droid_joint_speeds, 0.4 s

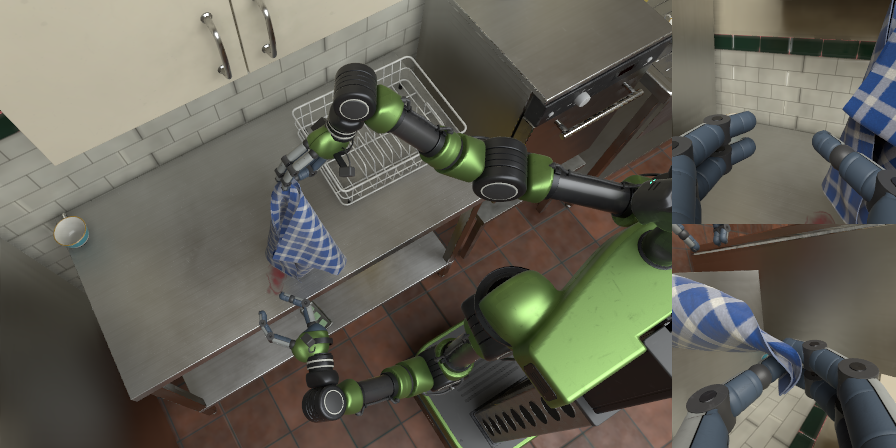R joints -51 95 36 8 -115 -36, 511 437 1427, 3 83 -55, -5 56 83, 0, tips 0 -5 146, 12 5 147, -12 6 148. L joints 79 3 122 101 -99 33, 381 571 1160, 96 27 8, 27 -96 0, 44, tips 0 31 145, 12 -30 147, -12 -30 146. Torso joints 608. Camera 12 596 2360, 36 -19 -91, -51 -86 -3

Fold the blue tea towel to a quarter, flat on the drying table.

[0.05, -0.21, 0.40, -0.05, 0.18, -0.56, 1.00, 0.000, 0.000, 0.000, 0.000, 0.000, 0.000, 0.000, 0.000, 0.000, -0.01, -0.04, 0.11, 0.06, -0.08, 0.11, 0.65, 0.000, 0.000, 0.000, 0.000, 0.000, 0.000, 0.000, 0.000, 0.000, 0.000]
